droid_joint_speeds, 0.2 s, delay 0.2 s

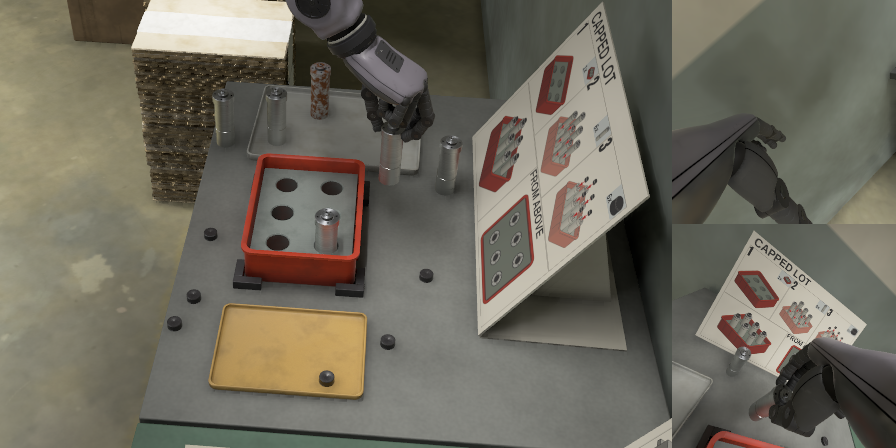R joints 4 13 88 12 -55 2, 509 -360 985, 0 -1 -100, 100 -3 0, 25, tips 15 27 124, 22 66 125, 5 67 125, -12 42 56, -28 39 51. L joints 21 20 73 22 -58 -7, 593 426 1036, 0 0 -100, -100 0 0, 96, tips 15 12 123, 26 -105 124, 5 -106 125, -16 -106 122, -40 -102 103. Torso joints 705. Base. Camera 647 -1364 1751, -15 71 -69, 97 24 4

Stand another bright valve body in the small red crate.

[-0.35, 0.44, 0.00, 0.64, 0.35, -0.38, 0.89, 0.000, 0.000, 0.000, 0.000, 0.000, 0.000, 0.000, 0.000, 0.000, 0.000, 0.000, 0.000, 0.000, 0.000, 0.000, 0.01, 0.00, -0.01, 0.00, 0.00, 0.00, 0.00, 0.000, 0.000, 0.000, 0.000, 0.000, 0.000, 0.000, 0.000, 0.000, 0.000, 0.000, 0.000, 0.000, 0.000, 0.000, 0.000, 0.000, 0.000, 0.00]
